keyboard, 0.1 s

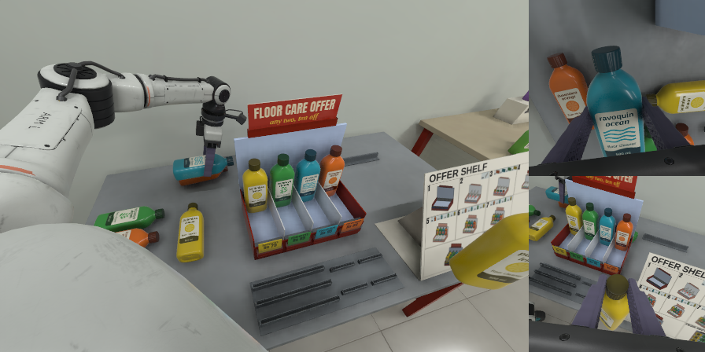R 388 206 163, -36 67 65, 88 1 47, 32. L -199 454 558, -26 96 -7, 26 1 -97, 70. Base. Head 36 42. Camera 593, 0 67 74, 100 0 0

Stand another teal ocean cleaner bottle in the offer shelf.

R> d6 s1 x32 L> r10 s3 q2 x10
